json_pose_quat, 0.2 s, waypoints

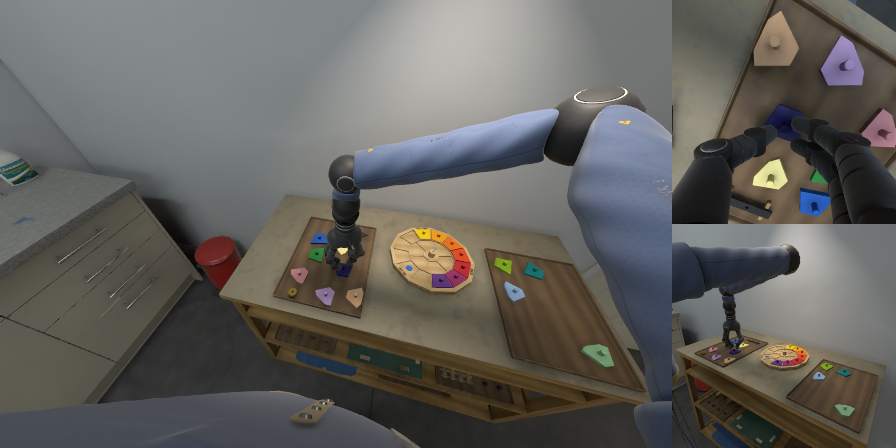R 581 167 55, 0 0 -100, -50 86 0, 18, tips 0 -21 177, 15 19 178, -15 20 178. Base. Camera 134 27 706, 66 25 -70, 35 -94 0
{"arm": {"position": [0.581, 0.167, 0.055], "rotation": [0.001, 0.261, -0.965, -0.001], "gripper": 0.018, "thumb": [0.000, -0.021, 0.177], "index": [0.015, 0.019, 0.178], "middle": [-0.015, 0.020, 0.178]}, "base": [0.000, 0.000, 0.000]}

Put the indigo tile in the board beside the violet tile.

{"arm": {"position": [0.581, 0.166, 0.046], "rotation": [-0.002, 0.261, -0.965, -0.002], "gripper": 0.017, "thumb": [0.000, -0.022, 0.177], "middle": [-0.015, 0.019, 0.179]}}
